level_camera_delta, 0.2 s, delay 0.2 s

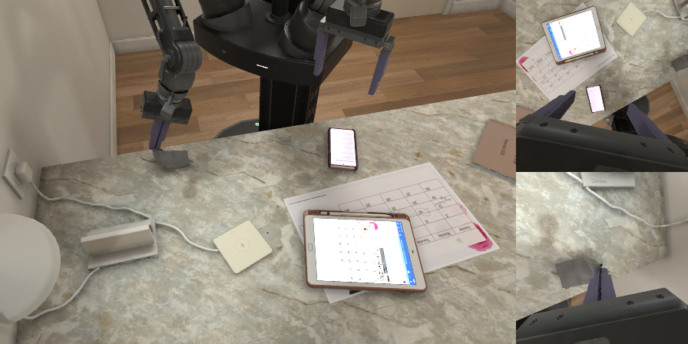R -255 705 685, -38 92 -11, -89 -40 -23, 2. L 188 468 652, 0 100 0, -86 0 51, 110. Camera 774, 1 76 64, 100 -2 0

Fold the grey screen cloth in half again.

R534503508495500523498 L500500500500500500500
